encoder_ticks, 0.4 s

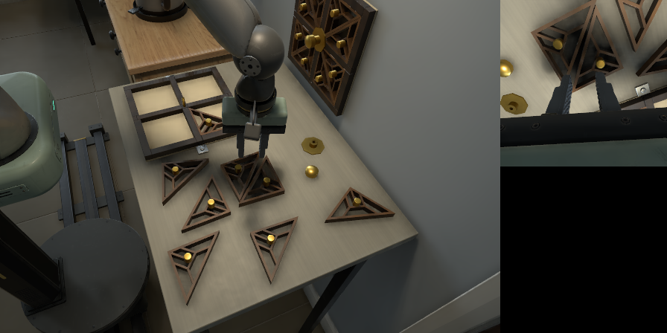R joints 4 36 -27 105 23 45 69, 502 -208 887, 0 1 -100, -93 37 1, 30. Torso joints 505. Camera 309 -608 1403, 27 56 -79, 92 -39 4
2088,2458,1739,3242,2306,2559,2831,30,505

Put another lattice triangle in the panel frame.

2156,2523,1753,3162,2315,2571,2774,30,505
